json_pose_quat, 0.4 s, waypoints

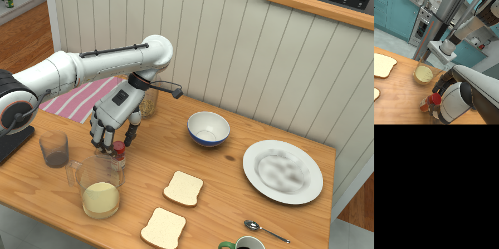R 283 -519 104, 0 0 -100, -35 94 0, 33, tips 21 39 176, 30 93 178, 5 94 178, -18 88 173, -39 90 155. Camera -394 -322 873, 63 -38 -68, -40 -91 14
{"arm": {"position": [0.283, -0.519, 0.104], "rotation": [0.002, 0.178, -0.984, 0.000], "gripper": 0.033, "thumb": [0.021, 0.039, 0.176], "index": [0.030, 0.093, 0.178], "middle": [0.005, 0.094, 0.178], "ring": [-0.018, 0.088, 0.173], "little": [-0.039, 0.090, 0.155]}}

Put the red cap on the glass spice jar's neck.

{"arm": {"position": [0.283, -0.522, 0.124], "rotation": [-0.001, 0.274, -0.962, -0.003], "gripper": 0.051, "thumb": [0.021, 0.031, 0.176], "index": [0.030, 0.103, 0.178], "middle": [0.005, 0.102, 0.178], "ring": [-0.018, 0.102, 0.173], "little": [-0.039, 0.104, 0.155]}}
